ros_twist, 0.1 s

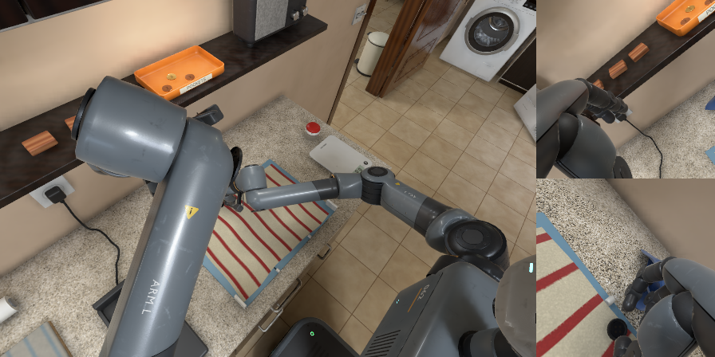R 690 -62 24, 0 0 -100, 94 34 0, 14, tips 17 25 107, 26 68 108, 6 43 74, -13 40 66. L 581 176 522, 0 0 -100, -100 0 0, 96, tips 17 13 122, 29 -106 124, 6 -107 125, -18 -107 121. Camera 286 251 901, 33 -47 -82, -73 -68 9

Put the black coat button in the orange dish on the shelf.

right_twist: {linear: {x: -0.004, y: 0.001, z: -0.042}, angular: {x: 0.00, y: 0.00, z: 0.00}}
right_gripper: {position: 0.017}
right_thumb: {thumb_x: 0.000, thumb_y: 0.000, thumb_z: 0.000}
right_index: {index_x: 0.000, index_y: 0.000, index_z: 0.000}
right_middle: {middle_x: 0.000, middle_y: 0.000, middle_z: 0.000}
right_ring: {ring_x: 0.000, ring_y: 0.000, ring_z: 0.000}
left_twist: {linear: {x: 0.000, y: 0.000, z: 0.000}, angular: {x: 0.00, y: 0.00, z: 0.00}}
left_gripper: {position: 0.096}
left_thumb: {thumb_x: 0.000, thumb_y: 0.000, thumb_z: 0.000}
left_index: {index_x: 0.000, index_y: 0.000, index_z: 0.000}
left_middle: {middle_x: 0.000, middle_y: 0.000, middle_z: 0.000}
left_ring: {ring_x: 0.000, ring_y: 0.000, ring_z: 0.000}
